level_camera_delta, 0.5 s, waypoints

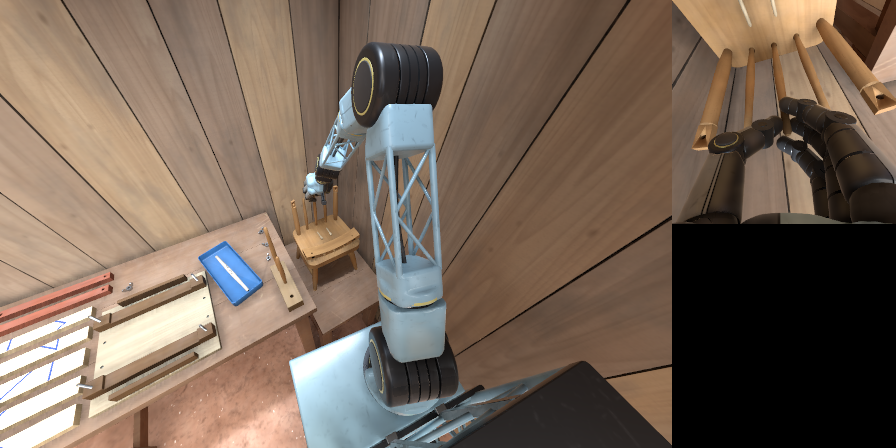R -102 686 839, -26 84 48, -96 -16 -24, 6, tips 0 -13 175, 30 2 175, 0 16 179, -30 1 175. Camera 1161, 0 73 68, 100 0 0

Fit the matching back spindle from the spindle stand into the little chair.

R499513499500500500494t500508497i500500500m500482493r500501500
